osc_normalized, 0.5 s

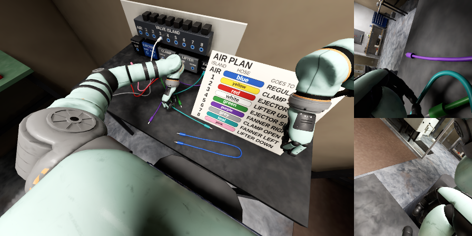R 341 -164 193, 11 -12 -99, -98 -18 -8, 12, tips 15 22 90, 14 57 92, 5 37 62. L 381 254 25, -6 -37 -93, 98 -21 3, 0, tips 14 -30 91, 16 -44 92, 5 -38 53. Base. Head 30 56. Camera 101 36 536, 41 28 -87, 50 -87 -5

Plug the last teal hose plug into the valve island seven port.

[0.000, 0.000, 0.000, 0.000, 0.000, 0.000, 0.69, 0.000, 0.000, 0.000, 0.000, 0.000, 0.000, 0.000, 0.000, 0.000, 0.000, 0.012, -0.004, -0.001, -0.003, -0.006, 1.00, 0.000, 0.000, 0.000, 0.000, 0.000, 0.000, 0.000, 0.000, 0.000, 0.000, 0.000, 0.000, 0.000, 0.000]
